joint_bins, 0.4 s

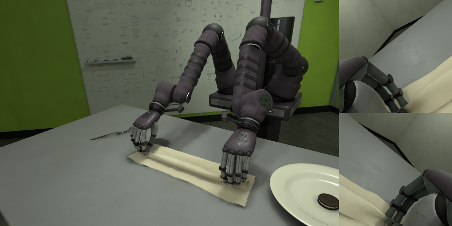R joints -30 63 -34 80 0 -5 13, 815 -120 25, 26 2 -97, 96 6 26, 0, tips 16 38 138, 21 51 141, 4 47 139, -13 44 136, -27 46 120. L joints -33 62 -45 92 -17 -14 37, 787 197 26, 25 2 -97, -97 -5 -25, 0, tips 14 -34 140, 22 -46 141, 3 -43 141, -13 -42 136, -27 -45 121. Torso joints 420. Camera 1270 405 432, -70 -62 -36, -64 76 -5

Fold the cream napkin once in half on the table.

127 123 128 131 127 130 127 0 128 128 128 128 128 128 128 128 128 128 128 128 128 128 128 129 124 131 123 124 136 128 0 128 128 128 128 128 128 128 128 128 128 128 128 128 128 128 128
